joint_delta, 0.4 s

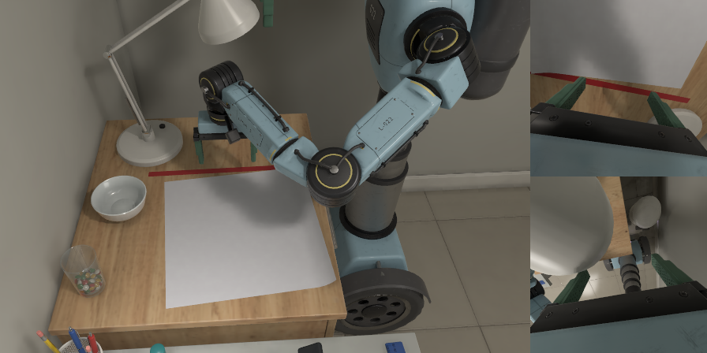R joints 102 7 -65 93 -75 115 -89, 356 13 338, 0 0 -100, 0 -100 0, 110. L joints 57 37 -55 100 67 -107 142, 458 204 70, 0 -1 -100, 100 0 0, 110. Torso joints 235. Camera 422 1000 813, -5 -70 -71, -100 6 0

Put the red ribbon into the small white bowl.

R499500499501499499500500 L499487442493489550534460 T501
